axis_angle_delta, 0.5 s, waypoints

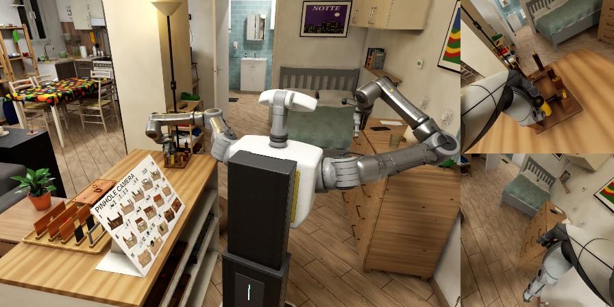R 546 -237 327, 0 0 -100, 100 0 0, 104, tips 9 -10 133, 25 112 135, 7 113 135, -11 113 131. L 354 737 62, 0 -17 -99, -94 -33 6, 10, tips 16 -35 135, 26 -67 136, 6 -56 134, -12 -46 61. Base. Camera -877 -262 808, 81 40 -42, 44 -90 0

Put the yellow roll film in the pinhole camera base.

right position: 0.0 0.0 0.0; rotation: 0.68 -0.73 -0.02 0.1
left position: 0.0 0.0 0.0; gripper: 1.5; thumb: 0.0 0.3 0.0; index: 0.0 -0.2 0.0; middle: 0.0 -0.2 0.0; ring: 0.0 0.0 0.0
base: 0.0 0.0 0.0
